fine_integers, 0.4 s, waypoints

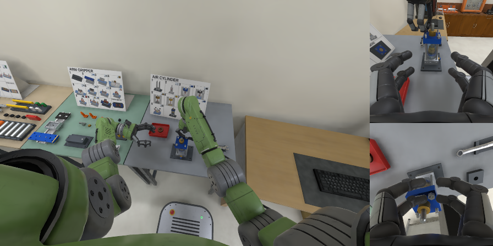R 501 53 152, 0 0 -100, -26 -97 0, 16, tips 18 -16 131, 18 16 130, -18 16 130, -18 -16 130. L 461 259 160, 0 -97 -26, -100 0 0, 72, tips 18 44 147, 18 -44 147, -18 -43 147, -18 44 146. Base. Camera 106 13 825, 58 8 -81, 14 -99 0
50063,5257,15222,31117,-4073,38,1555,1788,-1594,13106,1842,1562,13044,-1842,1592,13045,-1842,-1584,13028,46095,25874,15967,13968,-13974,10753,7223,1842,4401,14658,1842,-4421,14673,-1842,-4340,14689,-1842,4434,14637,0,0,0

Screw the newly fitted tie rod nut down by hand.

50095,5258,15243,31112,-4141,41,413,1834,-940,13062,1842,957,13047,-1842,989,13048,-1842,-1084,13028,46115,25868,15961,13971,-13974,10751,7192,1842,4387,14658,1842,-4432,14673,-1842,-4372,14690,-1842,4394,14716,0,4,2
